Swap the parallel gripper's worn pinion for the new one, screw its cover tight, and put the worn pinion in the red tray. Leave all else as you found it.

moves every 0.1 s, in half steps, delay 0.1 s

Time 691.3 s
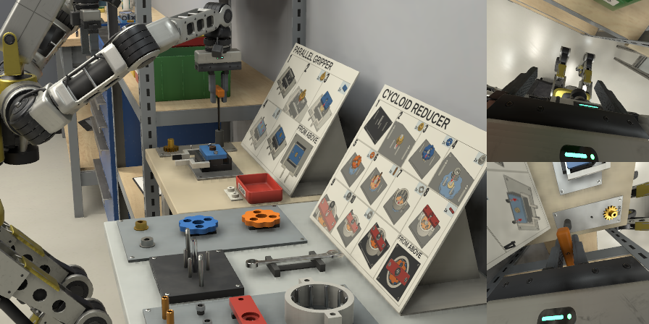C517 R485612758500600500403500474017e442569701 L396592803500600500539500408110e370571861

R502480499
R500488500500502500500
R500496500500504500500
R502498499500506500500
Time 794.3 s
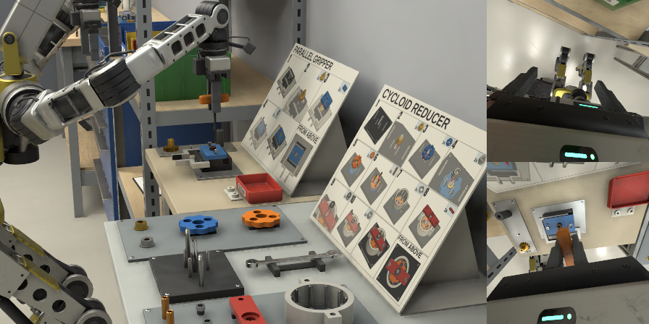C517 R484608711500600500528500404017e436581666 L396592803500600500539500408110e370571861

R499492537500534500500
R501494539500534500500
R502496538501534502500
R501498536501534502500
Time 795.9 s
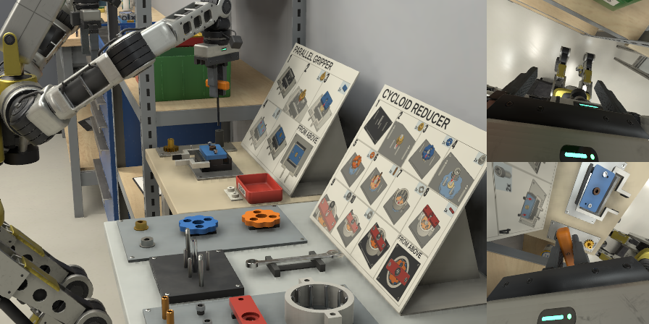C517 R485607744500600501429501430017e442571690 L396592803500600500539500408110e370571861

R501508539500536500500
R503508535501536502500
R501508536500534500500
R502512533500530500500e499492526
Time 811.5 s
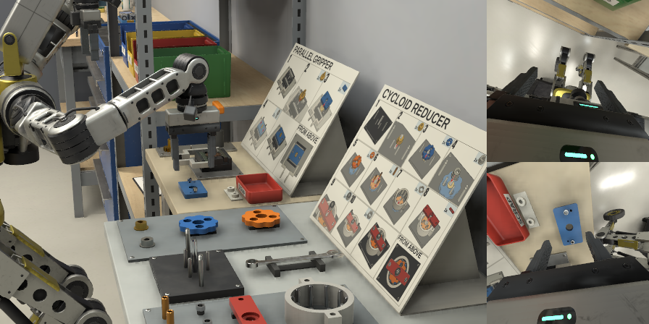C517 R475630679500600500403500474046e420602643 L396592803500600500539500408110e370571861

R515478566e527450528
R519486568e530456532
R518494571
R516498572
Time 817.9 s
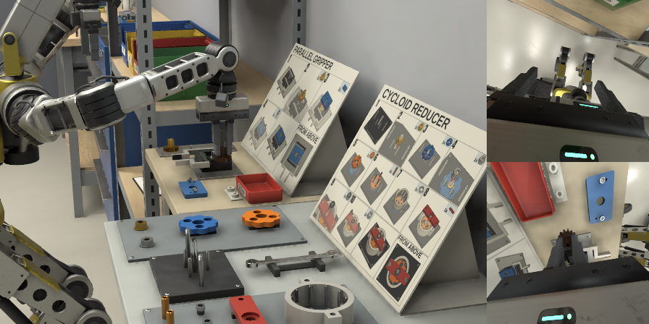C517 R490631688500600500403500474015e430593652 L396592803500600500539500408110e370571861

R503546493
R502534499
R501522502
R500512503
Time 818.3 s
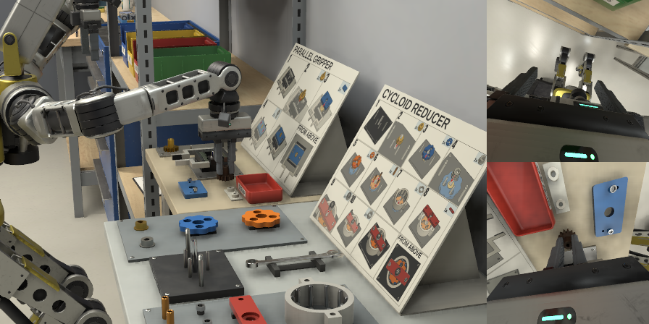C517 R491640686500600500403500474015e429596650 L396592803500600500539500408110e370571861

R500508500
R500504500
R500502500
hold
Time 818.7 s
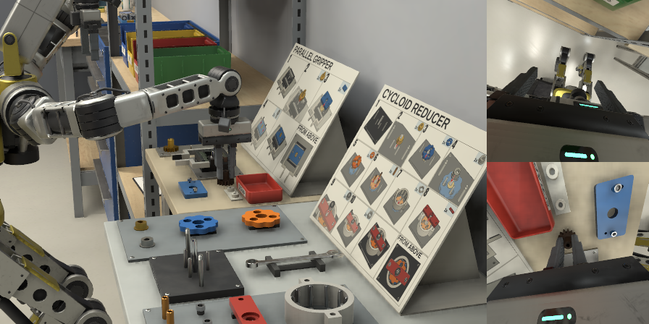C517 R491641686500600500403500474015e429597650 L396592803500600500539500408110e370571861

hold
R500500500500500500521
hold
hold
hold
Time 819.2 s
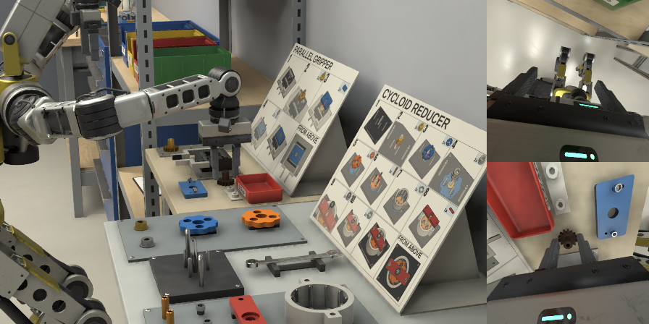C517 R491641686500600500403500474036e429597650 L396592803500600500539500408110e370571861

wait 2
R498494501
R498486501
R500472503
R498460504
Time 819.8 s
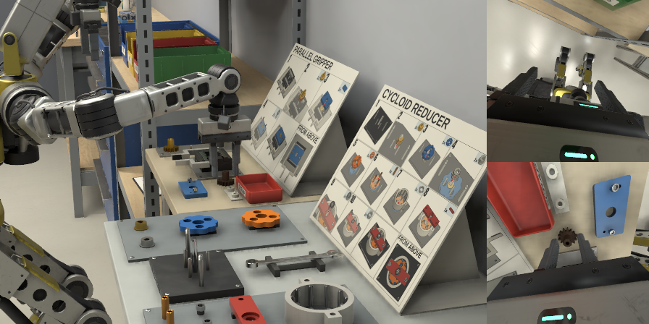C517 R491639686500600500403500474036e429596650 L396592803500600500539500408110e370571861

R489450513
R477446523
R465454537e495478503
R458468547
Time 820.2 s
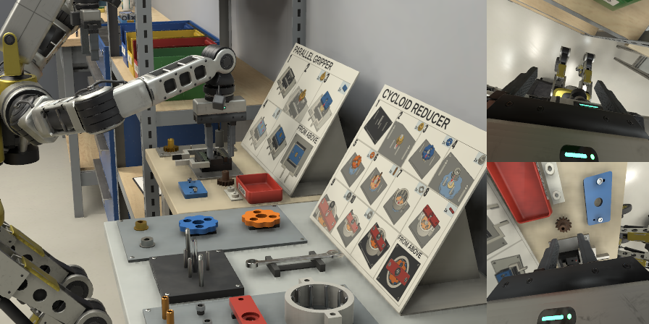C517 R486627691501600500403500474036e429592652 L396592803500600500539500408110e370571861

R454480552
R454488557
R455494561
R456500563501502502500
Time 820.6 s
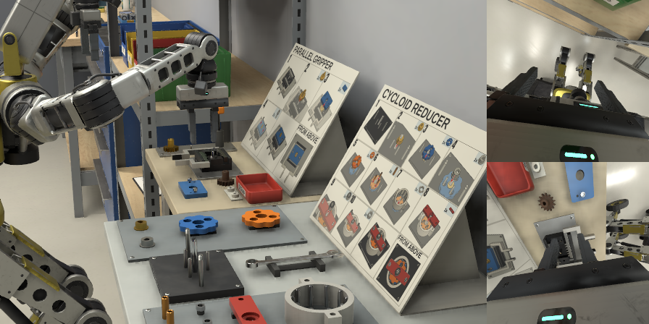C517 R476624704501600500403501474036e429590653 L396592803500600500539500408110e370571861

R459504563501510502500e508482514
R460504565501518502500e508476519
R463506565500522500500e512474524
R467508565500522500500
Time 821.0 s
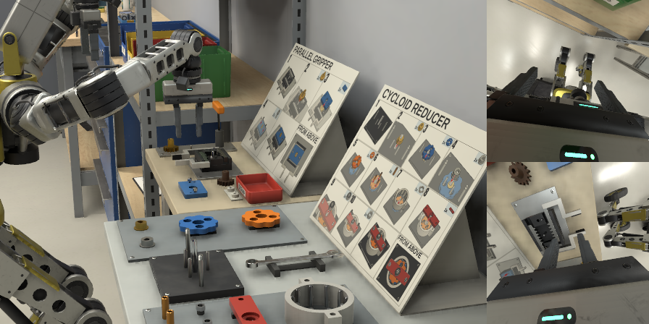C517 R467625718500600500401500486036e431585657 L396592803500600500539500408110e370571861

R469508566501522502500
R467508568501522502500
R470510568502522499500
R473514568502522499500e515472546
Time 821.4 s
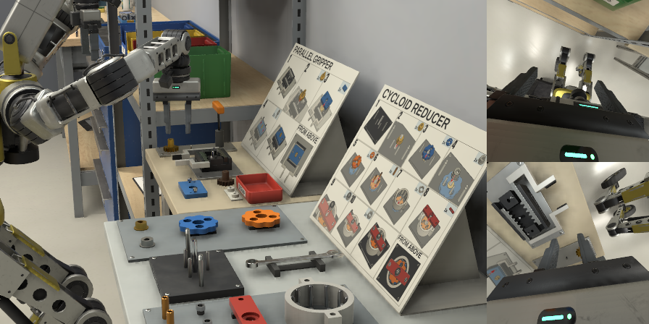C517 R459627733500600500400500503036e435580665 L396592803500600500539500408110e370571861

R476516566500522500500e515472548
R481518563500520500500e516476550
R487522551503514500500
R492524537501508502500
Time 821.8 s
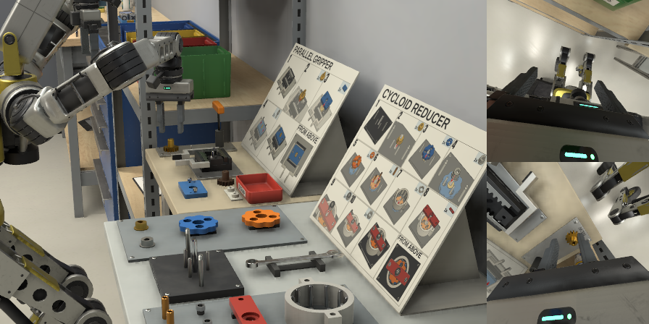C517 R455631746500600500401500517036e439575676 L396592803500600500539500408110e370571861

R495520521
R499514508
R500506503502500499500
R500502500
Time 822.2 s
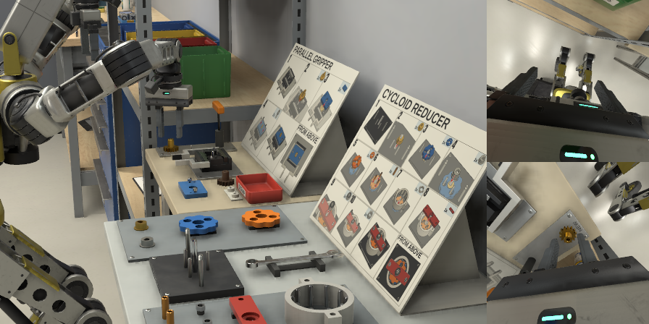C517 R454635749500600500402500518036e440575679 L396592802500600500539500408110e370571861

hold
hold
hold
R500504500500500500490
R500508500
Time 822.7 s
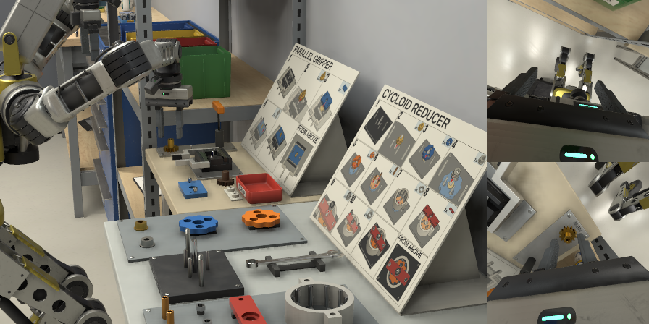C517 R454635749500600500402500518027e440575678 L396592803500600500539500408110e370571861

R500512500
R498514501
R498516501
R500516500
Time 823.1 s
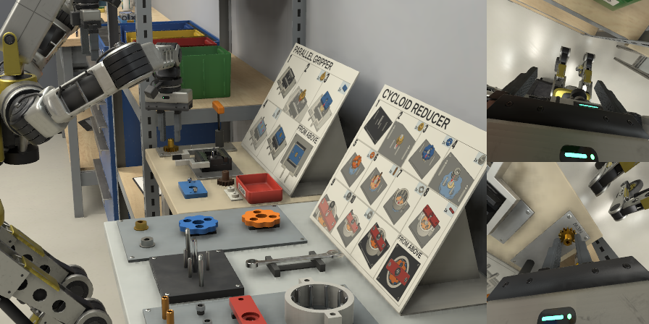C517 R454638749500600500402500519026e441576679 L396592803500600500539500408110e370571861

R502512499
R500508500
R500504500
R501502502
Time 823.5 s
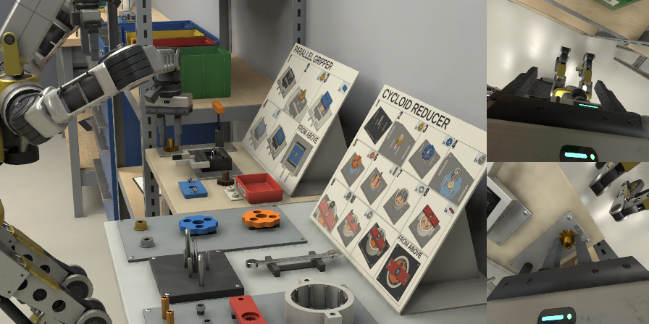C517 R454640749500600500402500518026e441577679 L396592803500600500539500408110e370571861

R501500502500500500474
R500500500
hold
hold
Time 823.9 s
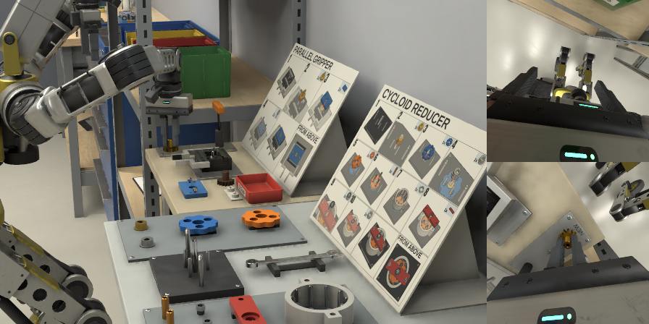C517 R454640749500600500402500518014e441577679 L396592803500600500539500408110e370571861

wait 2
R500498500
R499496498
R500494500
R500492500
R500488500
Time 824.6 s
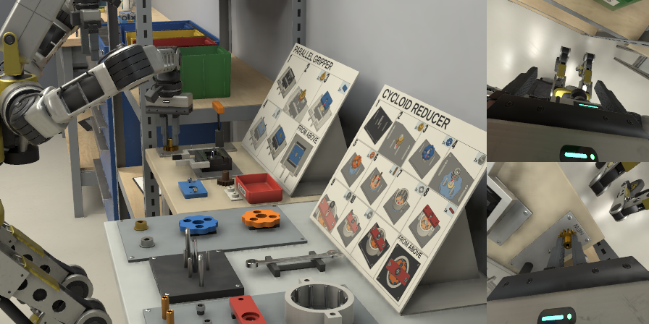C517 R454639749500600500402500519014e441577679 L396592803500600500539500408110e370571861

R500484500
R500482500
R500482500
R500482500500498500500
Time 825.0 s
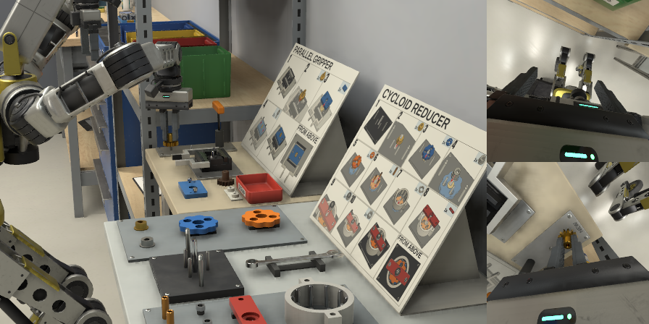C517 R454636749500600500402500518014e441576679 L396592803500600500539500408110e370571861

R500480497500496500500
R506472488500492500500
R511466477500488500500
R521468463500486500500e486500473
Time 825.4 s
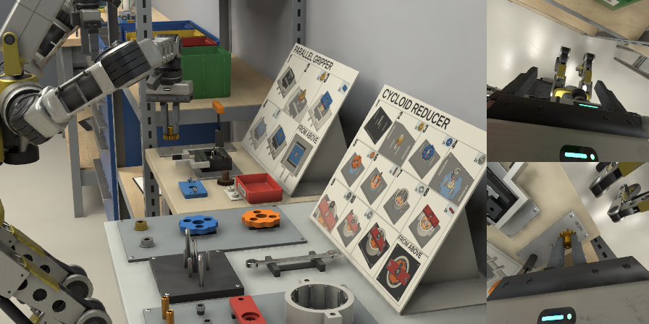C517 R455630747500600500401500512014e439575676 L396592803500600500539500408110e370571861

R528474453500484500500e484504467
R532482448500484500500
R536490447500484500500
R539494448498484501500
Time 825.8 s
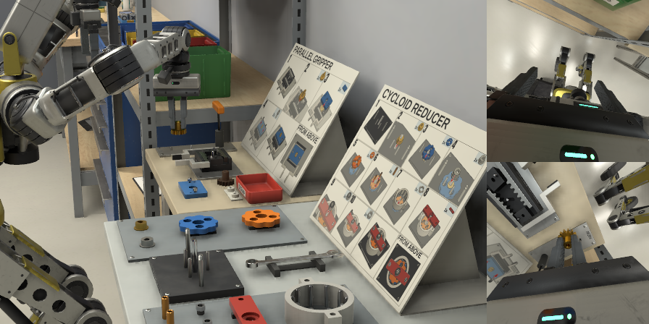C517 R463625736500600501400500500014e437578669 L396592803500600500539500408110e370571861

R540498449497484500500
R540500452499484498500
R541500454500484500500
R545502456500486500500
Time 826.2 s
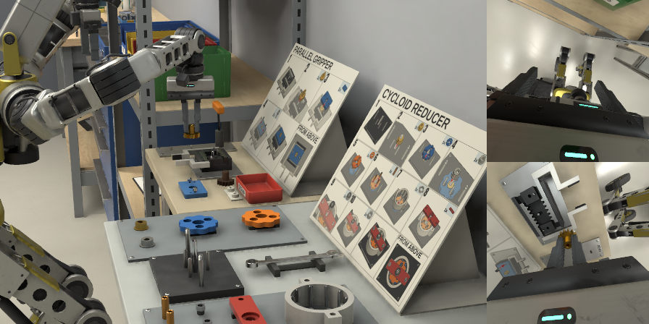C517 R472625725500600500401500488014e436582664 L396592803500600500539500408110e370571861

R544508459500486500500
R539514462499486498500e497508492
R534516469499486498500
R525514480500490500500
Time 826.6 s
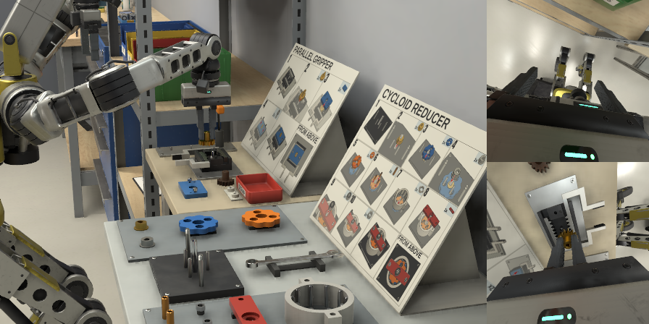C517 R481628717500600500403500477014e436585662 L396592803500600500539500408110e370571861

R513514491500494500500
R505508497
hold
R500500500
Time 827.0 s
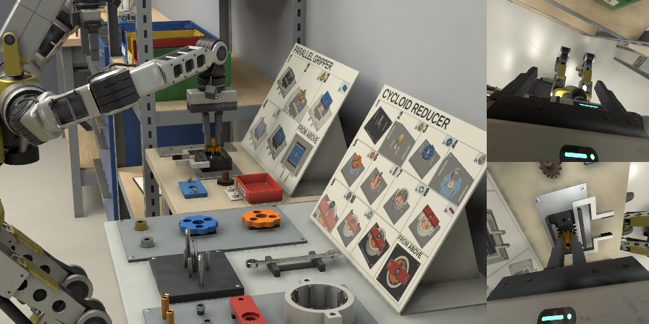C517 R483630715500600500403500474014e436586662 L396592803500600500539500408110e370571861

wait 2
R498500501500498500500
R500500503500496500500
R501502502
R500502500
R499504498
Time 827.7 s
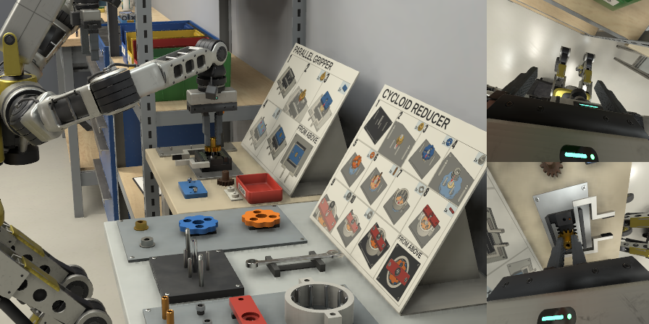C517 R483630716500600500404500472014e436586662 L396592803500600500539500408110e370571861

hold
R500504500
R500506500
R500506500
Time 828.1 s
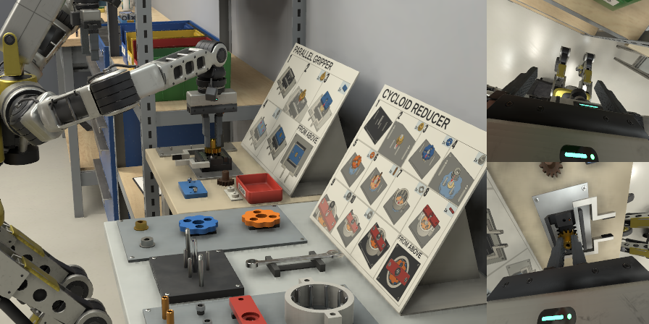C517 R483631716500600500404500472014e436587662 L396592803500600500539500408110e370571861

R500504500
R498502501
R498502501
hold
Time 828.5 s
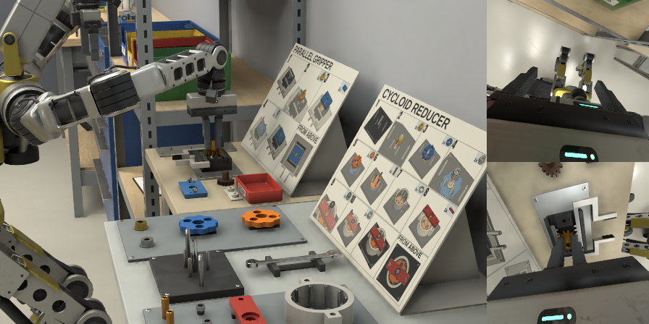C517 R482632716500600500404500473014e436587661 L396592803500600500539500408110e370571861

R500500500
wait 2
R500500500
hold
R500502500
R499504498
hold
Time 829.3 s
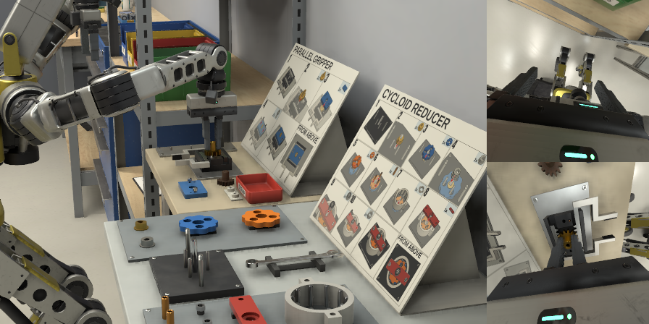C517 R482633716500600500404500473014e436587661 L396592803500600500539500408110e370571861

R500502500
R500504500
R500506500
R500506500
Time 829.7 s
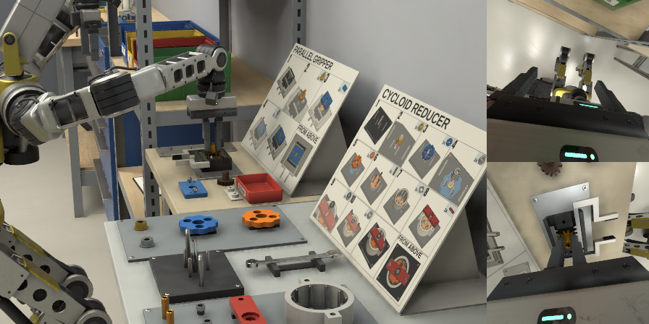C517 R482634716500600500404500472014e436588661 L396592803500600500539500408110e370571861

R500504500
R500504500
R499504498
R500504500
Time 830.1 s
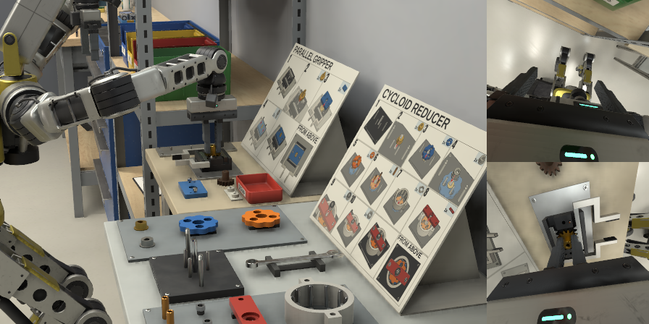C517 R482635716500600500404500472014e436588661 L396592803500600500539500408110e370571861

R500502500
R500504500
R500504500500498500500
hold
hold
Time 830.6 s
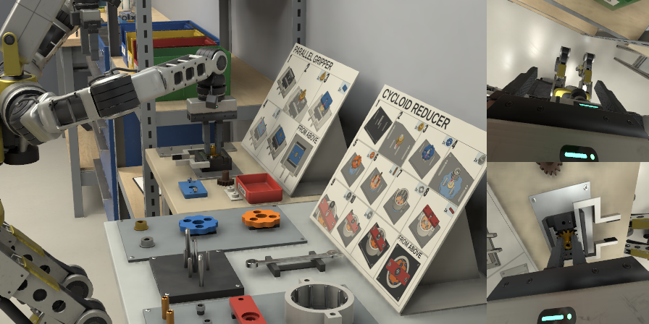C517 R482635716500600500404500472014e436588661 L396592803500600500539500408110e370571861

hold
R502504499500500500520
hold
hold
hold
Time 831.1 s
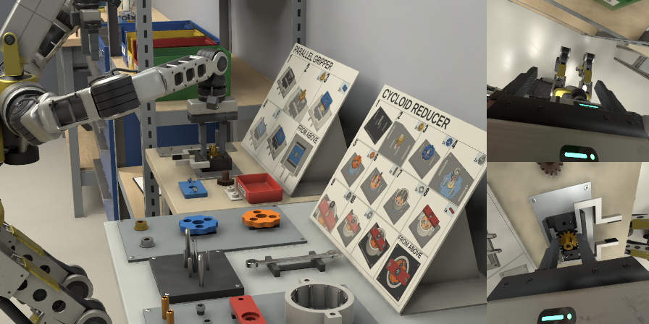C517 R483636715500600500404500472034e436588661 L396592803500600500539500408110e370571861

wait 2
R500490500
R499480498
R500466493
R498456484500502500532
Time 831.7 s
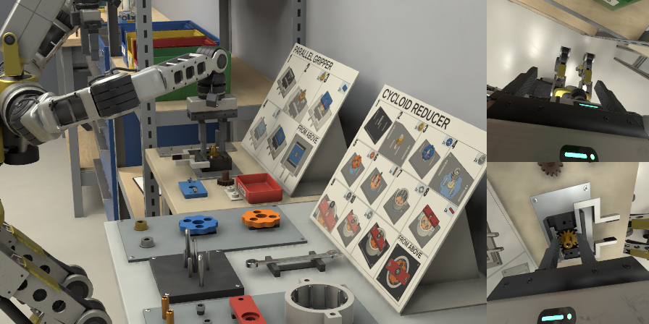C517 R483633715500600500404500472034e436587661 L396592803500600500539500408110e370571861

R492460464
R487474443
R485490434
R484502433e469522460
